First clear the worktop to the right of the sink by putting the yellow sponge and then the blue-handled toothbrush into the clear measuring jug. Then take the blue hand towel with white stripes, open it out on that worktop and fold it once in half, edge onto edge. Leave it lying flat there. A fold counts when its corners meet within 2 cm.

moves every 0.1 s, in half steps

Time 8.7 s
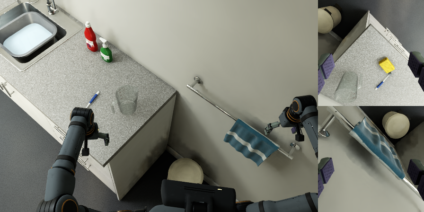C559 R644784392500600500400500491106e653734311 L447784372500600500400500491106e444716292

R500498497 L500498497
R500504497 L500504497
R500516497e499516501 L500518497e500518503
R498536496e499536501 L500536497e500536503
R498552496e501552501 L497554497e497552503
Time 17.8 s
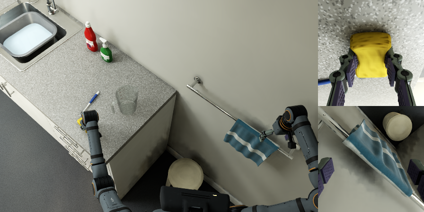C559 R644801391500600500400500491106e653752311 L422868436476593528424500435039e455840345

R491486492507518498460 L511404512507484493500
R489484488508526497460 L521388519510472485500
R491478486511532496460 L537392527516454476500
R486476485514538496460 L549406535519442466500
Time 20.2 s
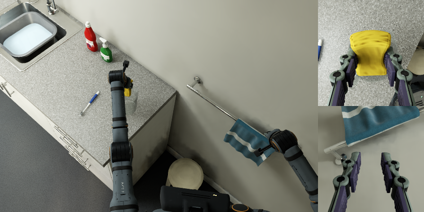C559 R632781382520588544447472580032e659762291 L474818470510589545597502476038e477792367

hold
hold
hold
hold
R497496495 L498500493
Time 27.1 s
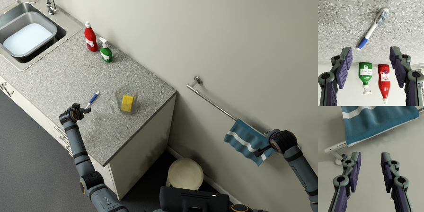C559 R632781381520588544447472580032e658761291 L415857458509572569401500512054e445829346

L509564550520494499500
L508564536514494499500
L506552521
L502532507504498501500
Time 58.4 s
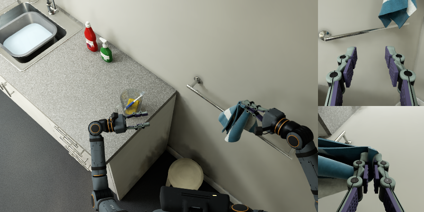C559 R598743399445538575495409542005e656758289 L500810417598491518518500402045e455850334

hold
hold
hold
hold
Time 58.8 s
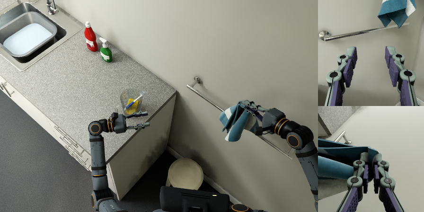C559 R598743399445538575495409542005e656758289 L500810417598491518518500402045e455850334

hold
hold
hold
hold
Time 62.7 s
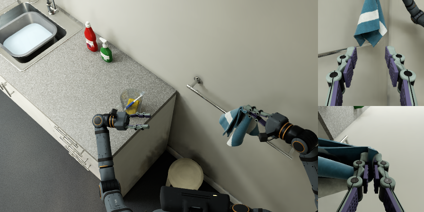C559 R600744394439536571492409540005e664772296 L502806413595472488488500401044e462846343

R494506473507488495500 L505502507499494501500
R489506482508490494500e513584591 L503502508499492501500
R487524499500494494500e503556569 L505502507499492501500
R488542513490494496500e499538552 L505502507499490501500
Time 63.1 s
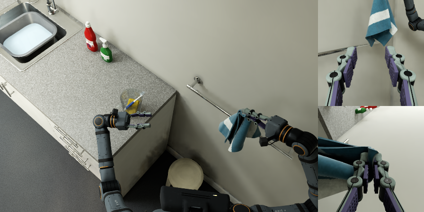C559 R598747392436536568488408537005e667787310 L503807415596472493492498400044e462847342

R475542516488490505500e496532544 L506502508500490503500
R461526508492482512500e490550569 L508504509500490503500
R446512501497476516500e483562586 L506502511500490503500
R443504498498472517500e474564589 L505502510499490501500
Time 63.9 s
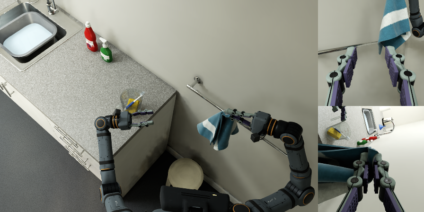C559 R583752395416528547493409540005e661803333 L505809419597475504504498400044e463849340

R471490506506492505500e459536565 L503502508500490503500
R488482516510506498500 L503502508499490501500
R503478524512516495500 L503502508499490501500
R507472528515522492500 L503502508500490503500
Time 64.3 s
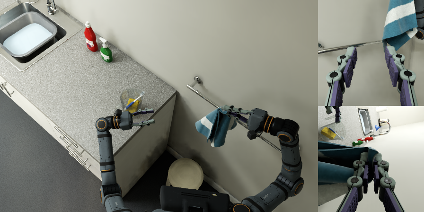C559 R580750398417526549493407537005e655807344 L506809421597476510509497400044e463850339

R510460543518528492500 L503500508501490501500
R508444560521536494500 L503500508501490501500
R499434574518540500500 L502502510501490501500
R489432579514542505500 L499504510500490503500
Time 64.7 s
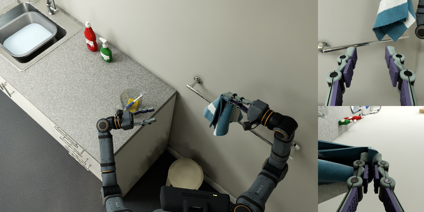C559 R582742407428523566495404528005e642807358 L507810423596477515515498401044e464851338

R472438577509538511500 L501502508500490503500
R457446576505536512500 L500500506501490501500
R435460573501532511500 L502500507501490501500
R418474569496526507500 L500500506501490501500
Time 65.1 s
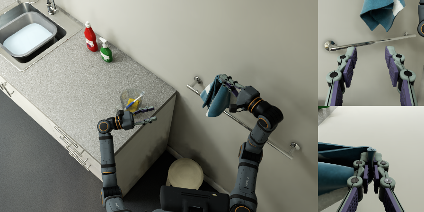C559 R575733423444517581507403525004e616804373 L508810425595478522522499402045e464852337

R414490552493520502500 L500500506501492501500
R420500536493512499500 L500500506500492500500
R429504523494508495500 L502500504500492500500
R432508520494506495500 L503498503
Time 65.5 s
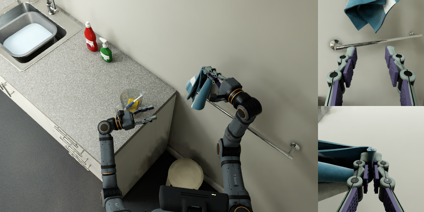C559 R561733431450521584508405529004e593801377 L507811426594478526527499404044e464853336

R419514516492504491500 L501498501501494501500
R406522513491504489500 L501498501
R408522507492502488500 L499498501501496501500
R424518502494500489500
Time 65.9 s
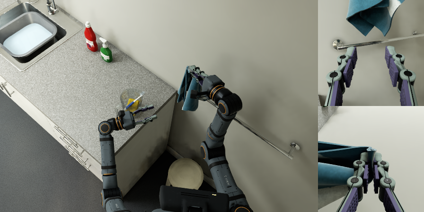C559 R545736434453528584502406533004e575800375 L507811427594479528529500404045e465853336

R456512498 L501498499
hold
R500500497499500499500
hold
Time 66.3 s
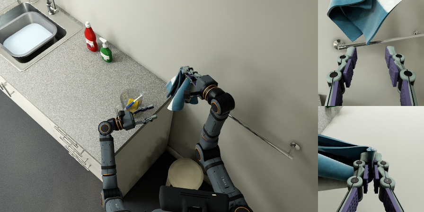C559 R541738434453530583500406534004e569800373 L508811427593479529529500404044e465853336

R503498497
hold
hold
R503498497
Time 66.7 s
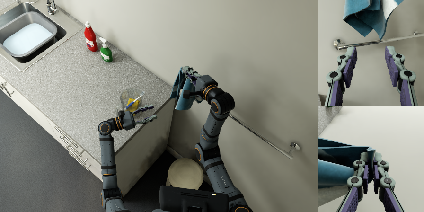C559 R541738434454531583500406535004e569800373 L508811427593479529529500404045e465853336

R504498498 L503496497
R506498500
R504498498
L503498497
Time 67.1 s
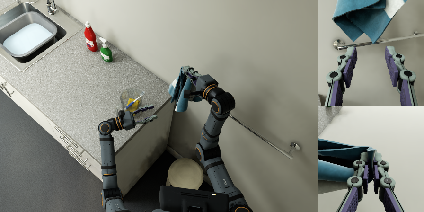C559 R542738434454531583500406535004e569800374 L508811427593479529529500404044e465853336

hold
hold
hold
hold
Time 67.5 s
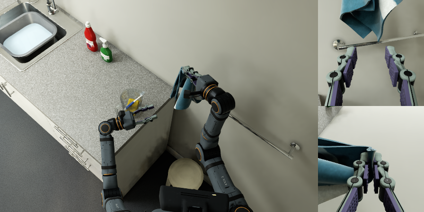C559 R542738434454531583500406535004e569800374 L508811427593479529529500404044e465853336

hold
hold
hold
hold
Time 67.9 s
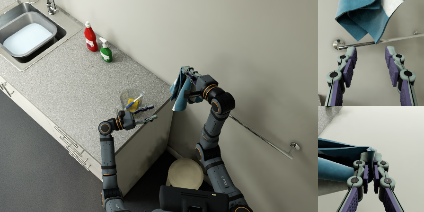C559 R542738434454531583500406535004e569800374 L508811427593479529529500404045e465853336

hold
hold
hold
hold
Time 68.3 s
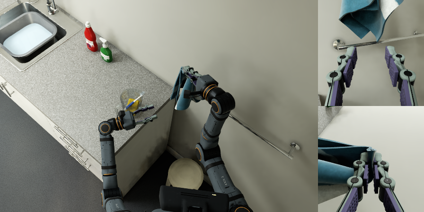C559 R542738434454531583500406535004e569800374 L508811427593479529529500404044e465853336

hold
hold
hold
hold
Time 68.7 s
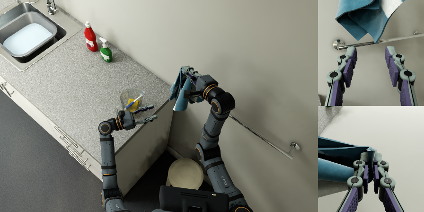C559 R542738434454531583500406535004e569800374 L508811427593479529529500404045e465853336

hold
hold
hold
hold
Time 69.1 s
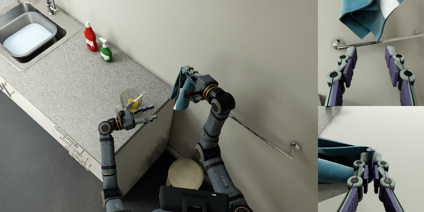C559 R542738434454531583500406535004e569800374 L508811427593479529529500404044e465853336

hold
hold
hold
hold
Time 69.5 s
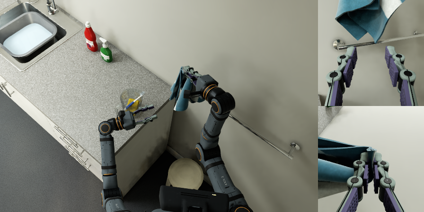C559 R542738434454531583500406535004e569800374 L508811427593479529529500404044e465853336

hold
hold
hold
hold
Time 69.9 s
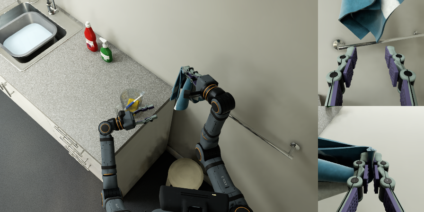C559 R542738434454531583500406535004e569800374 L508811427593479529529500404044e465853336

hold
hold
hold
hold
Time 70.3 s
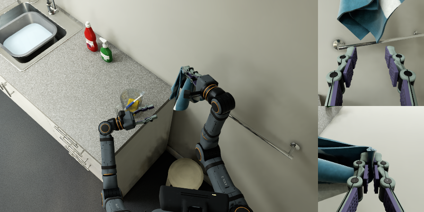C559 R542738434454531583500406535004e569800374 L508811427593479529529500404044e465853336

hold
hold
hold
hold
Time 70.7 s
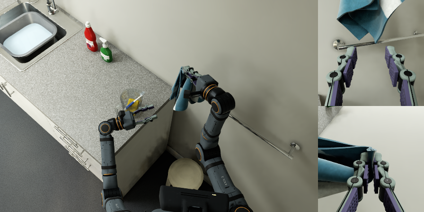C559 R542738434454531583500406535004e569800374 L508811427593479529529500404044e465853336

hold
hold
hold
hold
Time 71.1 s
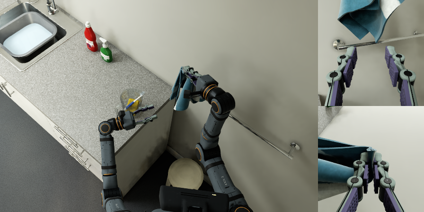C559 R542738434454531583500406535004e569800374 L508811427593479529529500404044e465853336

hold
hold
hold
hold
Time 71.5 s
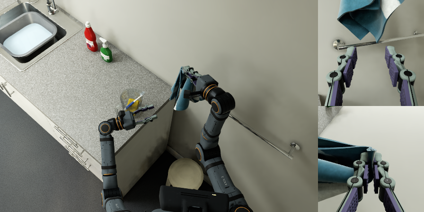C559 R542738434454531583500406535004e569800374 L508811427593479529529500404044e465853336

hold
hold
hold
hold
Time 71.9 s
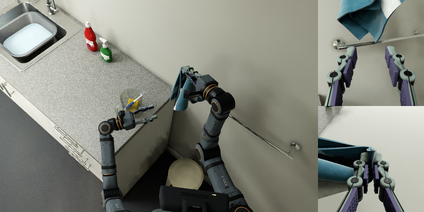C559 R542738434454531583500406535004e569800374 L508811427593479529529500404044e465853336

hold
hold
hold
hold
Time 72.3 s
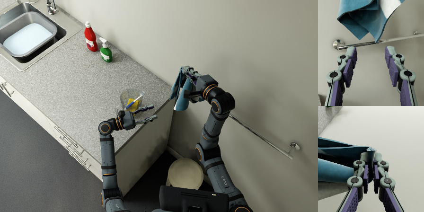C559 R542738434454531583500406535004e569800374 L508811427593479529529500404044e465853336

hold
hold
hold
L524504500501498496500
L548510503502496489500
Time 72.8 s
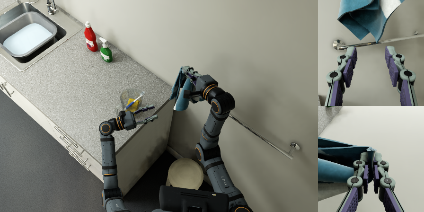C559 R541738434454531583500406535004e569800374 L510811427593477529530500405044e465853335

L578514505507494480500
L594516508508494475500
L598512509510492474500
L596506510508492475500
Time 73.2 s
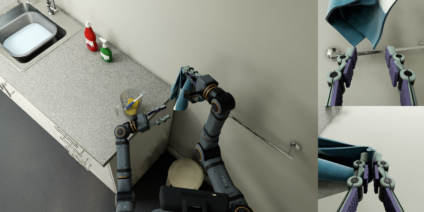C559 R542738434454531583500406535004e569800374 L525814429587463531534500406044e480858333

L587496513507494480500
L579488514506496484500
L563478516505500491500
L549472517505504497500
